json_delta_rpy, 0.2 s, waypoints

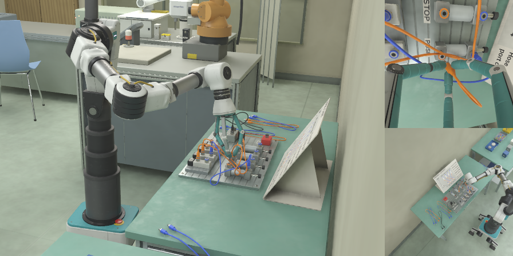R 595 -247 99, 22 -18 -96, 80 -53 28, 10, tips 0 -12 199, 10 5 199, -10 5 199. Base. Camera 731 -1800 787, -17 92 -36, 98 19 3

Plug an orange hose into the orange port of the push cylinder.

{"arm": {"position": {"x": 0.6, "y": 0.5, "z": -2.2}, "rotation": {"roll": 0.1, "pitch": -0.2, "yaw": 0.1}, "grip": 0.00, "thumb": {"thumb_x": 0.0, "thumb_y": 3.0, "thumb_z": -2.0}, "index": {"index_x": -5.7, "index_y": -2.8, "index_z": -1.9}, "middle": {"middle_x": 5.8, "middle_y": -2.6, "middle_z": -1.9}}, "base": {"forward": -0.8, "left": -0.1, "turn_left": 0.0}}
